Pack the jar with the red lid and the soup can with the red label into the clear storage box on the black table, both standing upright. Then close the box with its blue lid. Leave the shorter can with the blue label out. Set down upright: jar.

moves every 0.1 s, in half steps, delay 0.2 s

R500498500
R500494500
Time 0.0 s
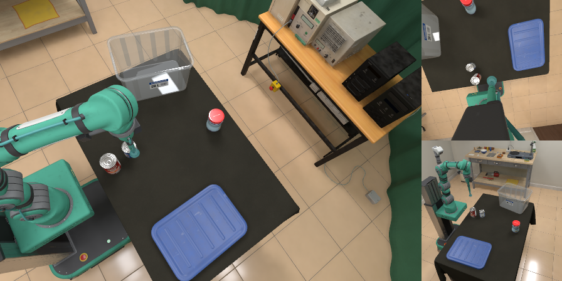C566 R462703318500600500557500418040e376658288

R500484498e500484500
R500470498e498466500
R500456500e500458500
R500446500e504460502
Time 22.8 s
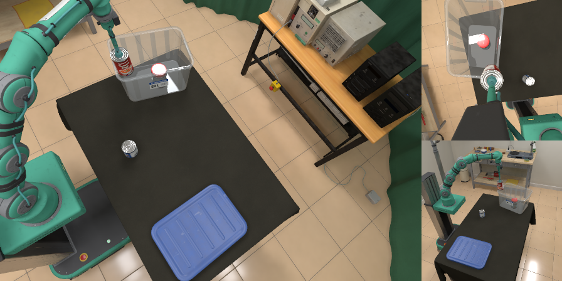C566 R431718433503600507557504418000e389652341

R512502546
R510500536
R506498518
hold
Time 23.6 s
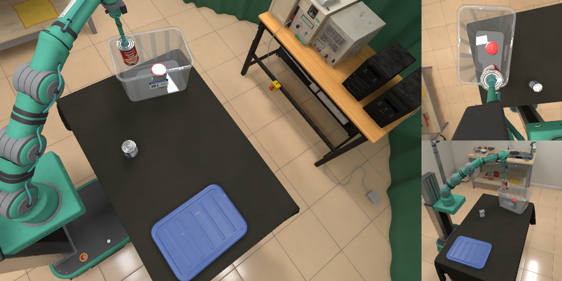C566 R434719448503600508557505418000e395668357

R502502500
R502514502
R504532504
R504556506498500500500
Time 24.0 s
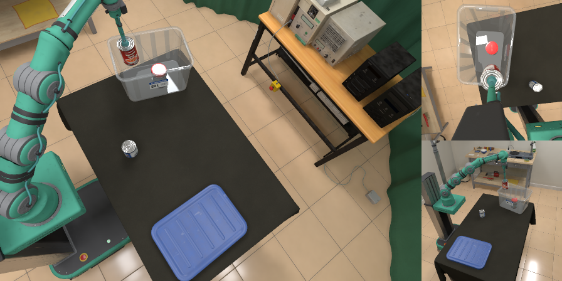C566 R434720448503600508557505418000e395668357

R506574508496500502500
R506588510496500502500
R508594510496500502500
R506594508
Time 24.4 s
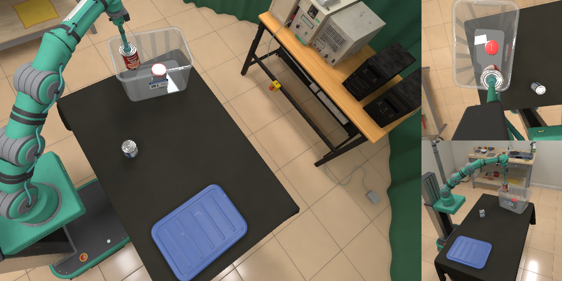C566 R435732449502600506557504418000e395670357

R506596508496500502500
R504592510496500502500
R506596510496502502500
R506594508
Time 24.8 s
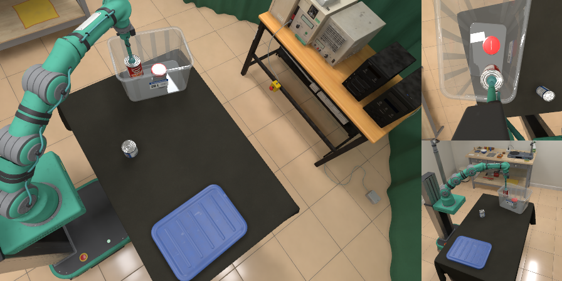C566 R436753451501600503557502418000e397676361

R504590504498500502500
R502576502
R502562502
R502540500
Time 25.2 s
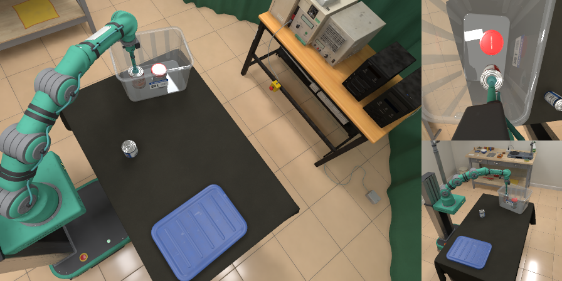C566 R437775453500600500557500418000e399686365

R500524498
R500518498
R500514500
R502512500
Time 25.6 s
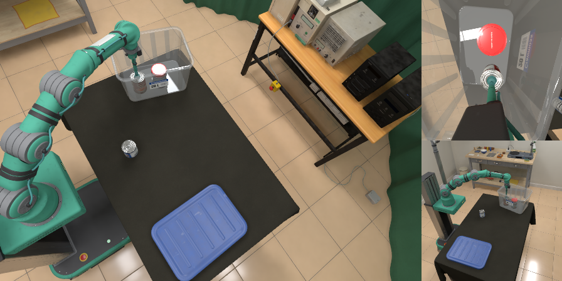C566 R437786453500600500557500418000e399690367

R500514498500500500530
hold
hold
hold
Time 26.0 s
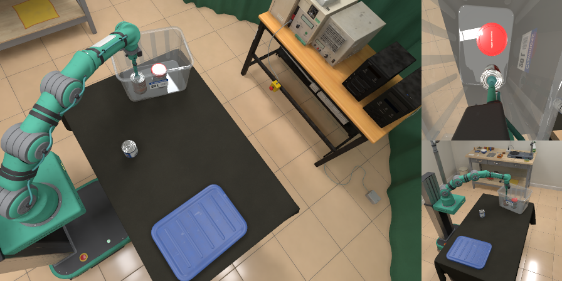C566 R437787453499600500557501418000e400691367

hold
hold
hold
hold
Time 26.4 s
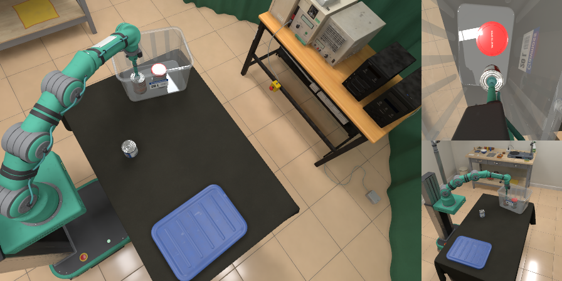C566 R437788453499600500557501418040e400691367

R500482496
R500462496
R502434494
R502412490
R504398482
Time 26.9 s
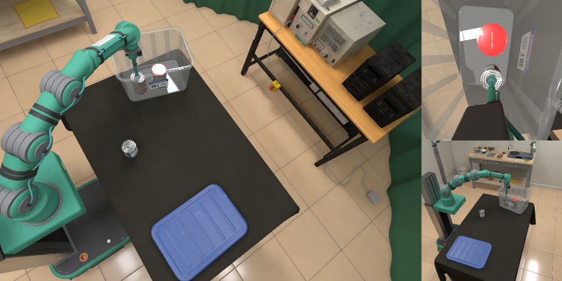C566 R437785453499600500557500418040e399689366

R508396472
R514398460
R518406448
R522420432
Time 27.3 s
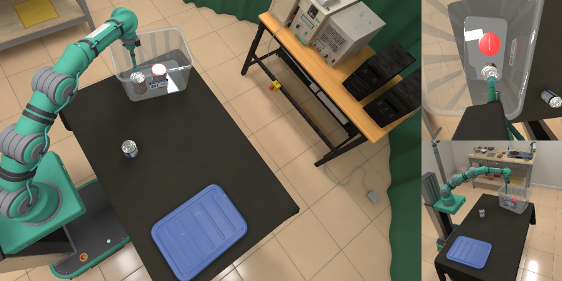C566 R438764450500600501557501418040e399679362

R528436416498500500500
R534458404
R536478400
R536494398
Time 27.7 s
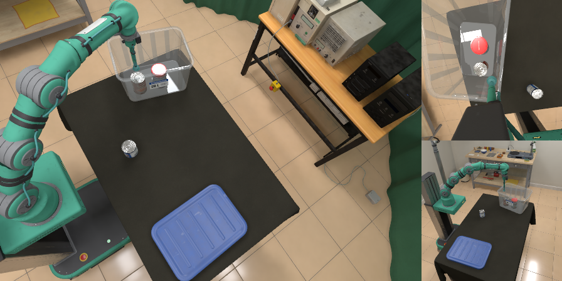C566 R443747436500600501557501418040e398665350

R536504396
R536510396
R536514398
R536518400
